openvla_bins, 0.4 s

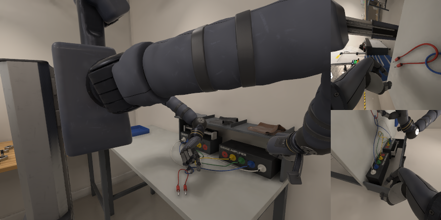R 426 172 547, 69 53 49, -51 -12 85, 12, tips 14 28 124, 15 66 125, 7 43 74, -10 40 66, -22 39 60. L 123 251 657, 27 84 -48, 92 -8 38, 9, tips 15 -30 124, 15 -65 126, 6 -43 74, -10 -40 66, -21 -39 59. Base. Camera 432, -2 -99 -15

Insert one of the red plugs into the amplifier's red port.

128 128 128 128 128 128 33 128 128 128 128 128 128 128 128 128 128 128 128 128 128 128 114 139 128 130 164 133 25 128 128 128 128 128 128 128 128 128 128 128 128 128 128 128 128 128 128
